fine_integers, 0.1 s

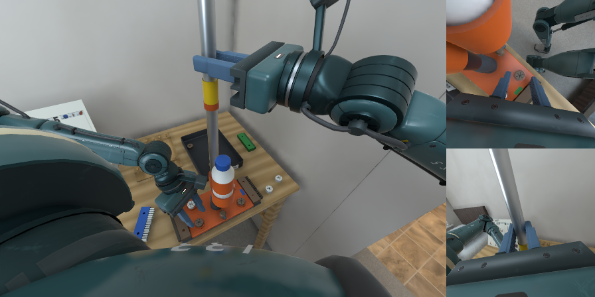R 331 211 458, 4 100 -3, 100 -4 0, 21. L 252 227 66, 0 -40 -91, -100 1 0, 40. Base. Head 32 46. Camera 98 42 566, 59 37 -72, 52 -85 0
33075,21140,45839,-12635,-12143,-12224,2052,25172,22692,6608,19864,-19959,4170,4048,0,0,0,5507,7984

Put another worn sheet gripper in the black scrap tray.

33147,21167,45641,-12670,-12150,-12218,0,25139,22561,6505,19805,-19947,4223,4048,-22,-9,1,5506,7984
